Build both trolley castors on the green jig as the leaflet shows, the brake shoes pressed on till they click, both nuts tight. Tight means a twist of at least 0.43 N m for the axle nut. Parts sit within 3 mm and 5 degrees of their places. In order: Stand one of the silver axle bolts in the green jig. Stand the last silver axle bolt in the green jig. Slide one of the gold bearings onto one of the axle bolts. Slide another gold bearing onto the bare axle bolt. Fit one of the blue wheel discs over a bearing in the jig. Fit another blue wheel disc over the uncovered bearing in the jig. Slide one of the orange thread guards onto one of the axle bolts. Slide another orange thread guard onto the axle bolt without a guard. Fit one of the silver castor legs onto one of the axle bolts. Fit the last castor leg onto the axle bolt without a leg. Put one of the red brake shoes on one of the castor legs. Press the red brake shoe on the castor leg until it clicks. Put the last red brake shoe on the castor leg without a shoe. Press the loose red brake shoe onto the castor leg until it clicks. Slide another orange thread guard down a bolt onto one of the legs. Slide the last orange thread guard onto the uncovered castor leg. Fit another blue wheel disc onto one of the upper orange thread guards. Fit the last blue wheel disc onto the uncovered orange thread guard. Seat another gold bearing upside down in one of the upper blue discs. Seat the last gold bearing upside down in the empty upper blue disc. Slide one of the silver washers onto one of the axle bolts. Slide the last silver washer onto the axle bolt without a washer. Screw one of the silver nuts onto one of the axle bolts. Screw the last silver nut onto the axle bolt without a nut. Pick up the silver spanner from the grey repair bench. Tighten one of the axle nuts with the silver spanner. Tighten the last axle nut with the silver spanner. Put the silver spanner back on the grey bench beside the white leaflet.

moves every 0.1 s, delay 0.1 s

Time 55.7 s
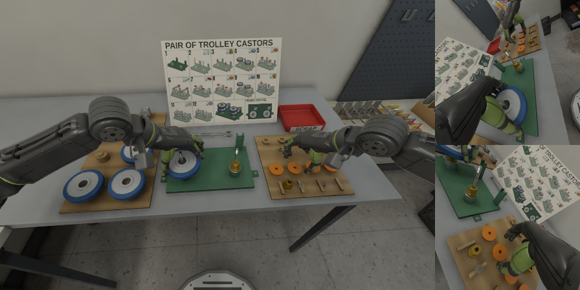C548 R558610335498600502444498583056t515511625i524582625m507583626r490540566l479539560e627565262 L475601329500600501417500445096t515509624i521397625m504398625r487402622l472402605e387574289 E500548

hold
hold
hold
L499501500500500499500
L499503501500500498500
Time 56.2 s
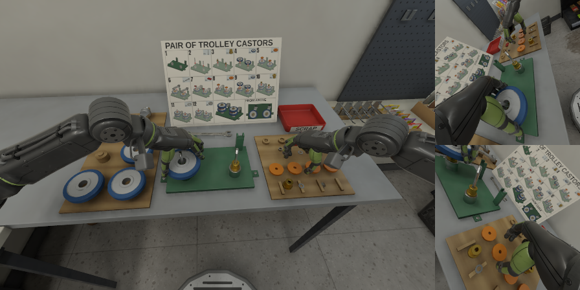C548 R558610335498600502444498583056t515511625i524582625m507583626r490540566l479539560e627565262 L474601329500600501417501445096t515509624i521397625m504398625r487402622l472402605e386575289 E500548

L499504501
L499504500
L499504499t499486503
L499504499
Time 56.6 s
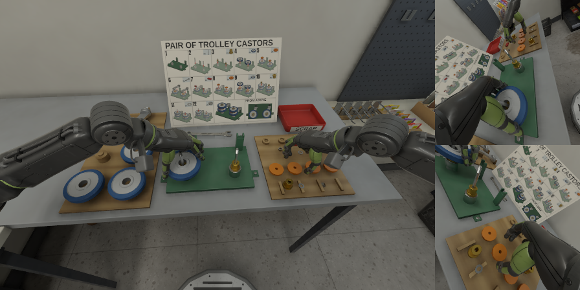C548 R558610335498600502444498583056t515511625i524582625m507583626r490540566l479539560e627565262 L474604330502600501417502445096t516509624i521397625m504398625r487402622l472402605e386576287 E500548

hold
hold
hold
L500505499
